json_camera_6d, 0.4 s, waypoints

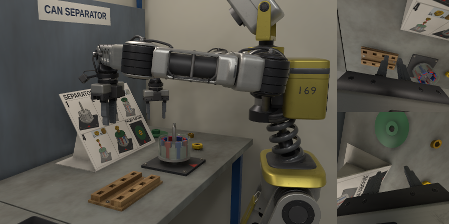R -55 19 1551, 1 98 18, 97 -6 24, 60. L -188 27 1091, 0 98 19, 48 -17 86, 24. Base. Camera 1248, 0 -98 -19
{"right": {"position": [-0.055, 0.019, 1.551], "rotation": [-0.248, -0.175, 0.953, 0.969, -0.055, 0.242], "gripper": 0.060}, "left": {"position": [-0.188, 0.027, 1.091], "rotation": [-0.877, -0.089, 0.472, 0.481, -0.166, 0.861], "gripper": 0.024}, "base": [0.000, 0.000, 0.000]}

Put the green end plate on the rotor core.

{"right": {"position": [-0.061, 0.037, 1.660], "rotation": [-0.248, -0.180, 0.952, 0.969, -0.054, 0.243], "gripper": 0.060}, "left": {"position": [-0.188, 0.027, 1.091], "rotation": [-0.877, -0.089, 0.473, 0.481, -0.166, 0.861], "gripper": 0.024}, "base": [0.000, 0.000, 0.000]}
